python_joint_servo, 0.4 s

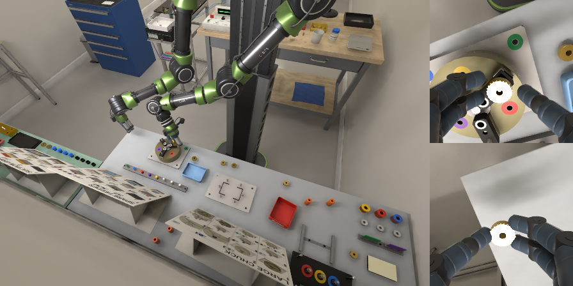R joints 33 5 79 -38 -68 -108, 421 -514 915, 0 0 -100, 8 100 0, 16, tips 0 -18 145, 12 16 146, -12 16 146. L joints -59 31 47 -29 -104 -49, 382 -188 940, 0 -1 -100, 30 95 -1, 33, tips 0 26 146, 12 -25 147, -12 -25 147. Torso joints 838. Base. Camera 798 337 1808, -48 -32 -81, -50 86 -4
right.servo_j([0.567, 0.092, 1.382, -0.662, -1.186, -1.890])
right.gripper.move(0.016)
right.move_thumb(0.000, -0.018, 0.145)
right.move_index(0.012, 0.016, 0.146)
right.move_middle(-0.012, 0.016, 0.146)
left.servo_j([-1.036, 0.533, 0.818, -0.511, -1.819, -0.847])
left.gripper.move(0.033)
left.move_thumb(0.000, 0.026, 0.146)
left.move_index(0.012, -0.025, 0.147)
left.move_middle(-0.012, -0.025, 0.147)
torso.move(0.838)
base.move(0.000, 0.000, 0.000)

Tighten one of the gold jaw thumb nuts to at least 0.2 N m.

right.servo_j([0.567, 0.091, 1.385, -0.661, -1.187, -1.890])
right.gripper.move(0.002)
right.move_thumb(0.000, -0.009, 0.142)
right.move_index(0.012, 0.007, 0.143)
right.move_middle(-0.012, 0.007, 0.143)
left.servo_j([-0.960, 0.655, 0.606, -0.125, -1.939, -0.194])
left.move_thumb(0.000, 0.026, 0.145)
